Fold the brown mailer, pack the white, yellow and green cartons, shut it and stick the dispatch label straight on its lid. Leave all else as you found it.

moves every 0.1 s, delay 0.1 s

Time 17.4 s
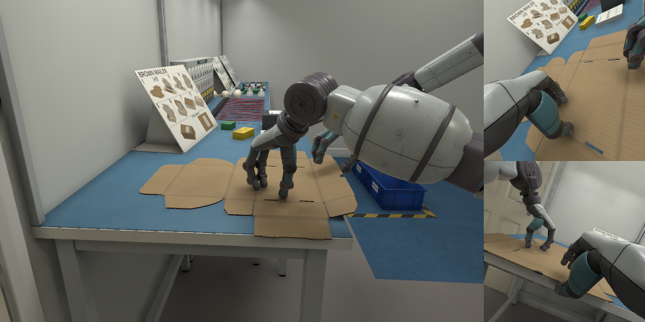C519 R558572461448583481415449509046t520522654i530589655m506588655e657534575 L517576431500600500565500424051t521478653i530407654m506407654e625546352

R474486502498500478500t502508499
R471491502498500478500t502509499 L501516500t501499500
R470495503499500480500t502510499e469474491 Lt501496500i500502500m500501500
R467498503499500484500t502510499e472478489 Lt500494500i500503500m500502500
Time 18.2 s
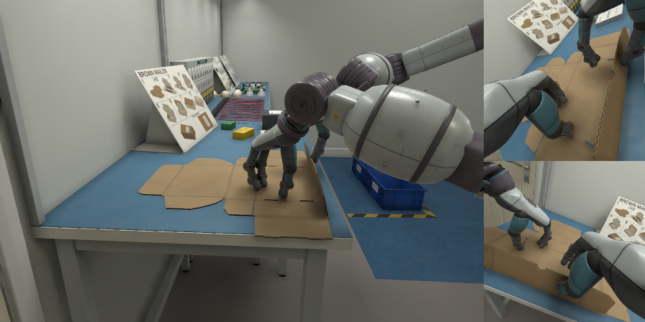C519 R539569462488597477401490510041t522527653i530589655m506588655e638521568 L518576431500600500565500424049t521477653i529406654m506408654e625546352

R477530503e497510489 Lm500499500
R484529503t501513498 Lt501498500i501502500
Rt500518498 L498517500
Rt500521497 L497518500t502501500
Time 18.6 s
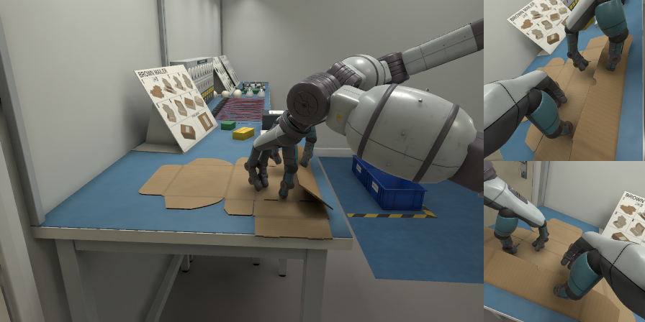C519 R533571463491597476401493509050t523518654i530589655m506588655e636520565 L518576431499600500565501424047t519475653i529406655m506408654e626546352

R493526501t500523497 L498519500
Rt499525497 L498519500i500501500
Rt499526496 Lt502501501
Rt499527496 Lt502500501
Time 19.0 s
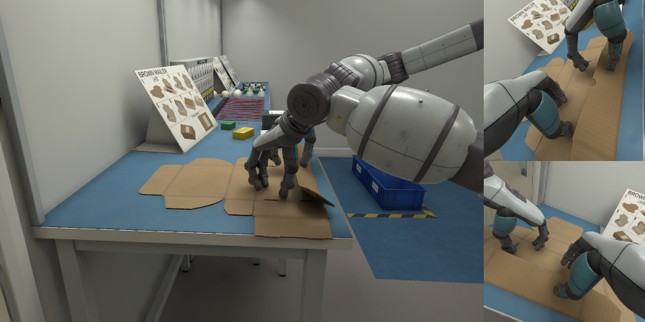C519 R533571463492597476401494509048t522520654i530589655m506588655e636520565 L518576431499600500565501424048t519475652i529406654m506408654e626546352

Rt499528496 Li500502500
Rt499529495
Rt499531495
Rt499532494 Lt502501501
Rt500533494
Rt500533493 Li501501500
Rt500534493 L497520500
Rt500535492
Rt500536492 Lt502502500
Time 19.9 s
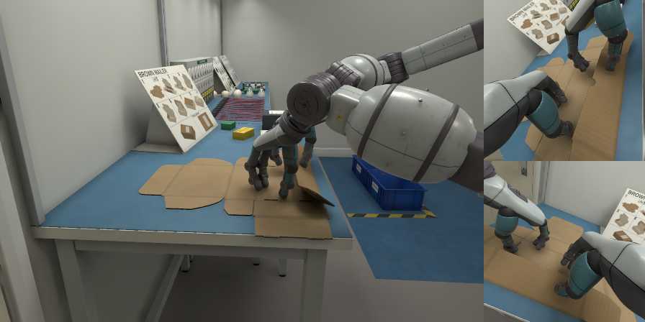C519 R534571462492597476401494509046t521523654i530589655m506588655e636520565 L518576431499600500565500424048t519475652i530406654m506408654e626546352

Rt500537491
hold
Rt501538490
R490524503t501538490i500499500m500499500 L497520500t502500501i500502500
R496519502t501538490
R503512501t500522496i500498500 L497521500i500503500
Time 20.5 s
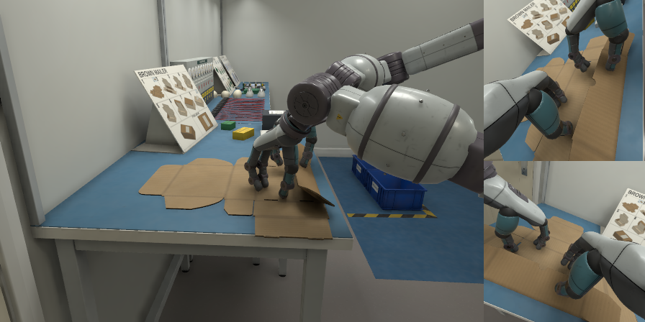C519 R535572462492597476401494509041t521527653i530588655m506588655e636520566 L518576431499600500565501424048t519475652i530406654m506408654e626546352

R507506501i500499500
R509499500t500516497i500499500m500499500 L498520500i500502500
R513494499t499513497
R516492498t500502500i500498500m500498500e507498509 L500519499t501499500
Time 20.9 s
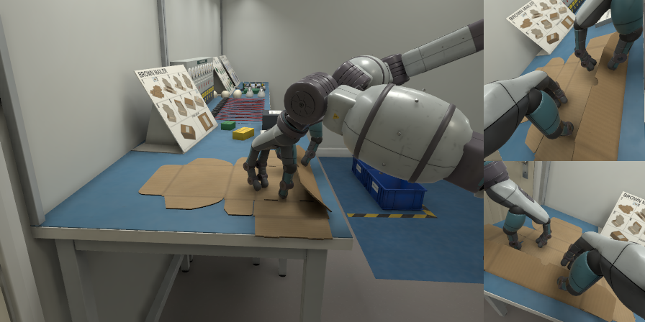C519 R540569462488597477401491510024t521542651i530587655m506587655e639522568 L518576431500600500565500424049t520477653i530409654m506408654e625546352

R520498498t500493502i500498500m500498500e507499509 L500518498i500499500
R521503498t500492502e508501508
R523509497e510505506 L500517499
R521508496t500502500i500497500m500499500 L500517499t501497500i500501500
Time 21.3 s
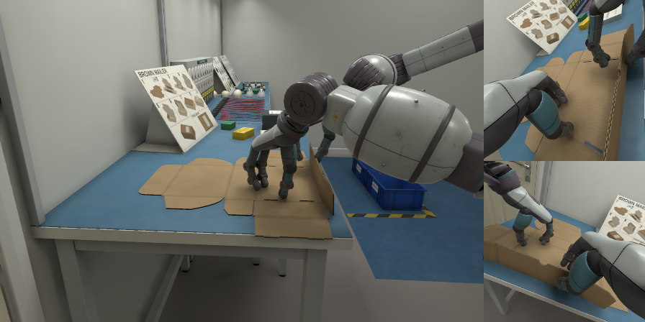C519 R549568461487596477401489510029t521535653i530585655m506585655e643522572 L518576431500600500565500424049t520477653i530408654m506408654e625546352

R513507498t501506499i500495499m500498499 Lt501496500
Rt500498501i500499500m500499500
Rt500496501i500500501m500498500 Lm500501500
Ri500501501 Lt501496500
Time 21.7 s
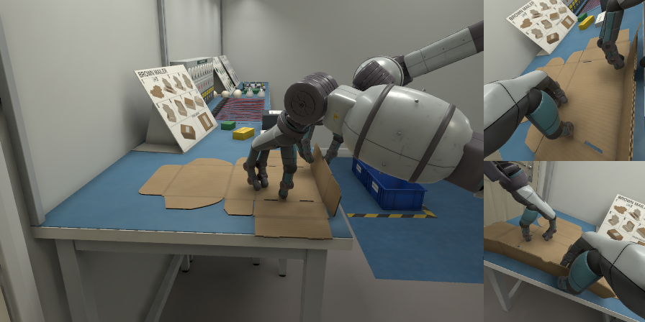C519 R553569461487596477401489510027t521536653i530582655m506583654e644523573 L518576431500600500565500424049t520477653i530408654m506408654e625546352

Rm500499500
hold
hold
R497504500
R496505500
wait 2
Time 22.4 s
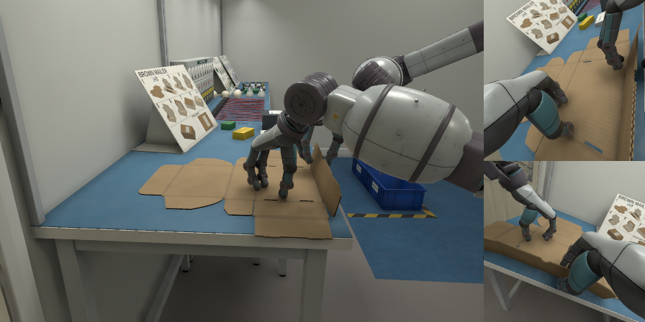C519 R552570461487596477401489510028t521534653i530582655m506582654e644523572 L518576431500600500565500424049t520477653i530408654m506408654e625546352

hold
R499502500500500502500t500504500i500495499m500497500
R500502500501500505500t500506500i500493499m500494500
R501502501501499506500m500495500
R501502501500499506500t500505500i500496500m500495500
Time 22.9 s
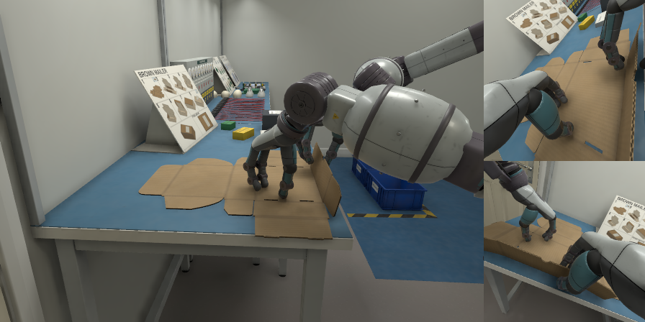C519 R553570461483596478402485510019t521539653i530577654m506578654e646524573 L518576431500600500565500424049t520477653i530408654m506408654e625546352

Rt500504500i500496500m500495500
Rt500506498i500497499m500498499
Rt500501500i500499500m500499500
Rt500502499i500499500
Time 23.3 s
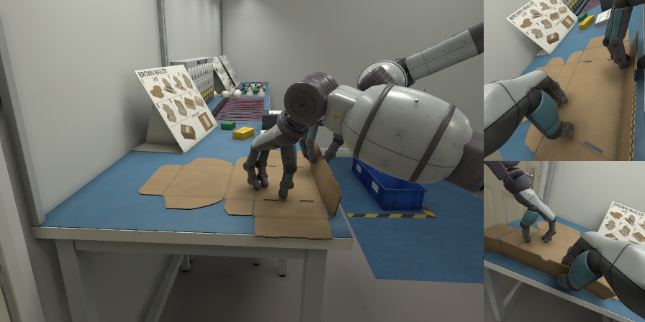C519 R553570461479595477402481509008t522545653i530572654m506573654e647525574 L518576431500600500565500424049t520477653i530408654m506408654e625546352

Rt501509497i500494498m500497499
Rt500501500i500499500m500498500
Rt499500501i500498501m500496500
Rt499494502i500504501 L500514498500499500500
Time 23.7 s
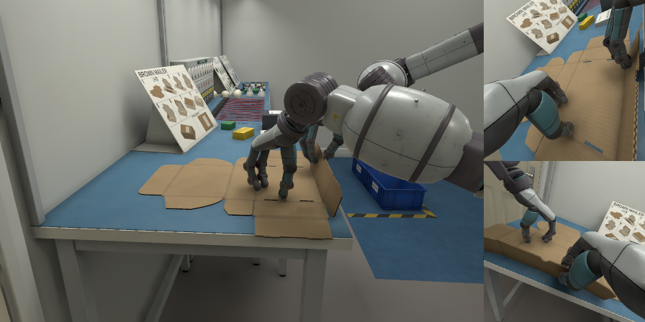C519 R553570461479595477402481509003t522547652i530571654m506572654e647525574 L518576431500600500565500424049t520477653i530408654m506408654e625546352

R498504499m500496500 L501496495502493500500t501498501i499500501m500500501
R498506499i500503500m500496500 L504476490504487500500t501501501i499499501m500498501
Rm500496500 L512460484506483501500t501504500i500497500m500497500
Rt501511497i500495498m500499499 L522456480507482501500t500502500i500499500m500499500
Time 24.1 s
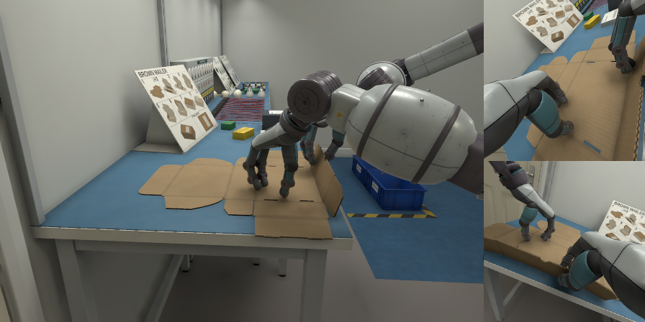C519 R552572461480595477402481509007t521543653i530574654m506567654e647526573 L518571429500600503573502432049t521476653i530407655m506407655e628547348

Rt502521493i500488496m500496497 L530461477508482501500t500503500i500497500m500498500
Rt503527490i499484494m500493496 L532466476508482501500
Rt503522491m501490495 L536477474507482500500
Ri499488495 L541489473506482499500
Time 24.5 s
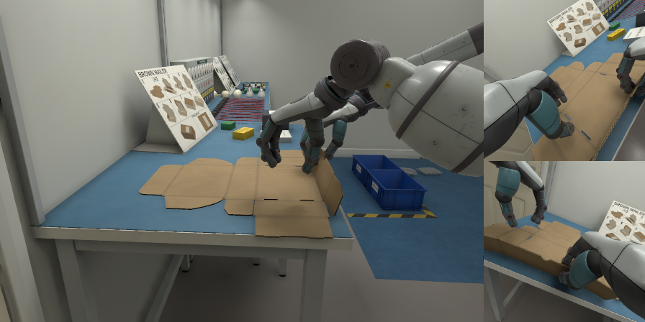C519 R553571461479595477402481509000t521550652i529567652m506568654e647526574 L530555420496599514588510453055t521480653i530404654m506405655e640551337

Rt503522491m501489494 L546497472506482498500
Rm500489495 L548501472507482498500
L549508473506484499500
L547516476505487502500
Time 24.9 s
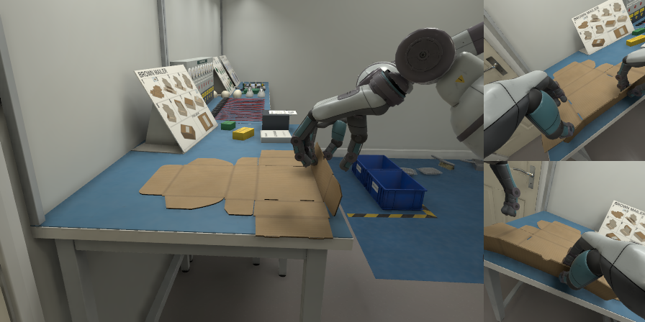C519 R552571461479595477402481509000t521550652i529567652m506568654e647526574 L548553409492597522597513478055t521480653i530404654m506404655e660558326

L543524480504490504500
L536531485503493505500
L520538493501496504500
R500501501 L502542500
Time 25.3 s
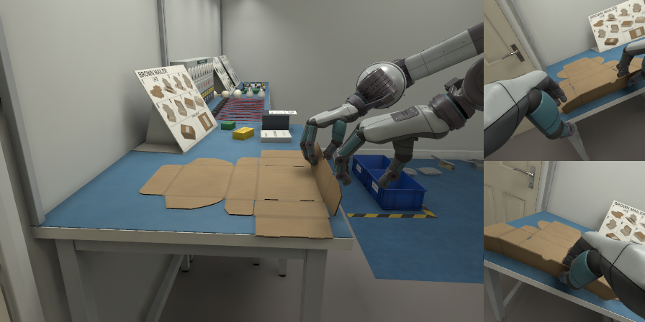C519 R553571461479595477402481509000t521550652i529567652m506568654e647526574 L563562401483595526598520491055t521480653i530404654m506404655e683564321

L485534503
L475523501
L468509504
L467501509t500501500i500499500m500499500
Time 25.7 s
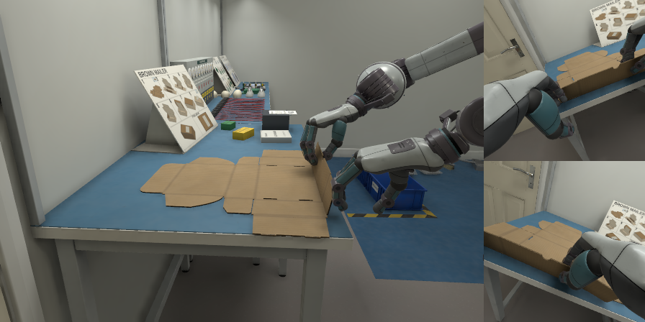C519 R552571461479595477402481509000t521550652i529567652m506567654e648526574 L557574402483595526598520492055t521480653i530404654m506404655e681566325

L469495518
L475495526t500499500i500501500m500501500
Rt501521491i501486494m501493496 L483496533m500501500
L491497536t500498500m500502500
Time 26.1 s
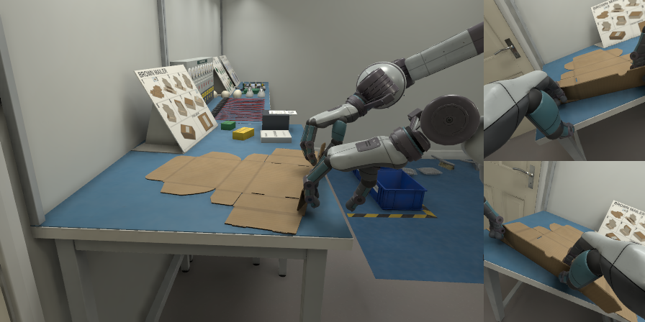C519 R552571461479595477402481509000t522550652i529569653m506564653e648526574 L545573410483595526598520492055t521480653i530405654m506404655e669568335

L498499533t500495500i500504500m500505500
L503500528t500496500i501502500m500501500
L506500523t501488498i502508499m500504499
Rt503523491i499486495m500495498 L508501523t501484497i503511499m500505499
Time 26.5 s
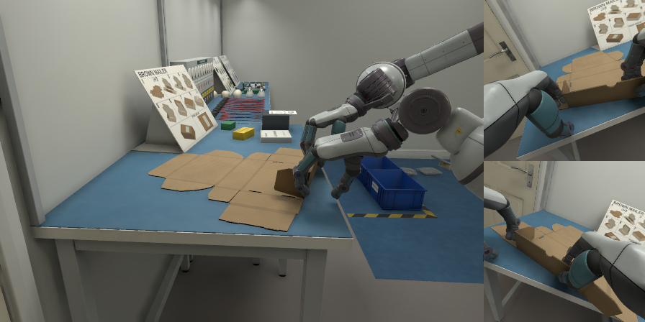C519 R552571462479595478402481510000t520549652i530569653m507564652e648526574 L544572420482595525598520493048t521475653i527406654m506407655e666571343

L508502518t502479495i502517497m500508498
Rt505524490i499489496m500494497 L507502512
L506502508t501491498i500508498
L505502506t500495499i500505499m500502500
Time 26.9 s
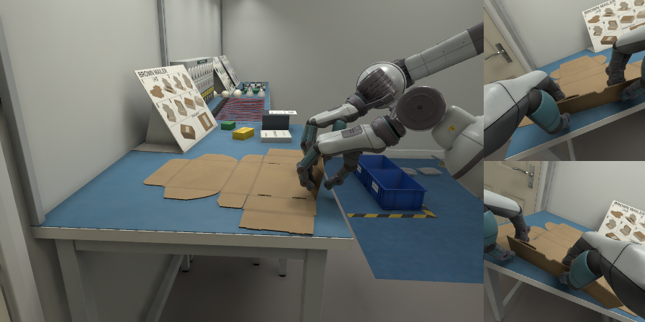C519 R553571461479595477402481509000t520549652i529567653m506565653e648526574 L547572427482595525598520492016t523454648i529420652m506415653e666572347

L504501504t500490498i500512498m500508499
Lt500490497m500508499
Lt500491498i500511498m500508499
Lt501491497i500512496m500506499
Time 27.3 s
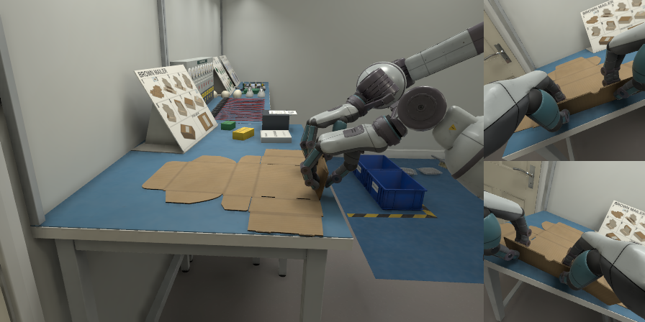C519 R553571461479595477402481509000t520549652i529567653m506566653e648526574 L548572429482595525598520492004t523448648i529424652m506423652e666573347

Lt501490497i500513496m500505500
L501502501t501489496i500514496
L501504501t501488496i500515496m500505499
L501506501t501487495i500516495
Lt501486495m500506499
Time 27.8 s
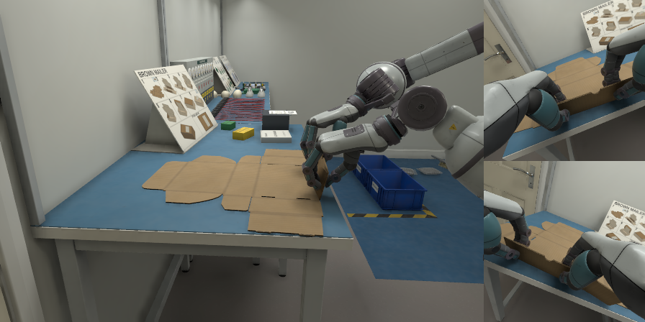C519 R553571461479595477402481509000t520549652i529567653m506566653e648526574 L548572428482595526598521492002t523448649i529425653m506426652e667573347

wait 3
Rt504518493i500492497m500494497
Rt501506498i500497499m500498499
Rt500499500i500501500m500501500
hold
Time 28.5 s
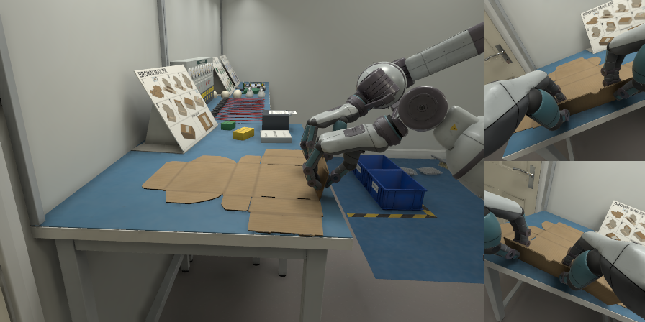C519 R553571461479595477402481509000t520548652i529567653m506567653e648526574 L548572428482595526597521492002t523448649i530426653m506426653e667573347

Ri500501500m500501500
Rt501500500i500501500m500501500
Rt501498500i500503500m500503500
hold
Rt500499499i500501500
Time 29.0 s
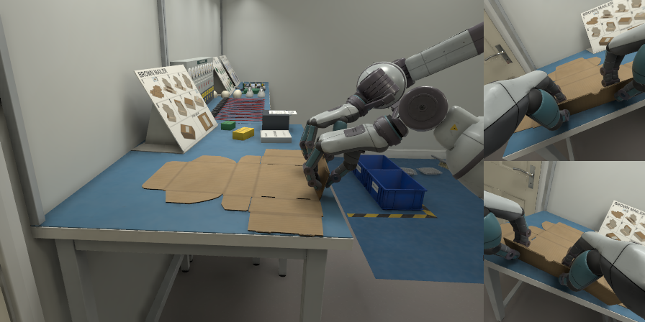C519 R553571461479595477402481509005t520545652i529571653m506570653e648526574 L548572428482595526597521492002t523448649i530426653m506426653e667573347

Rt500499500m500502500
R500499500t501497501i500502501m500504501
R501489502t501493501i500507501m500508501
R501478505t501497501i500504501m500504501e497487507
R502473510t500495500i501506501m500505500e499483511
